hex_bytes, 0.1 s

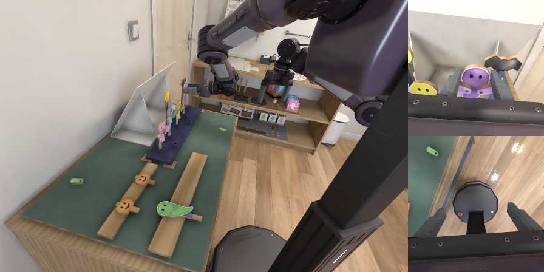R 337 344 826, 0 100 0, 94 0 33, 110. L -40 391 964, -95 21 23, 24 -1 97, 51. Base. Camera 1383, 6 57 82, 99 -11 0

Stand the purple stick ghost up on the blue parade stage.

8008008008008008000007E9802801800800800A05800800800
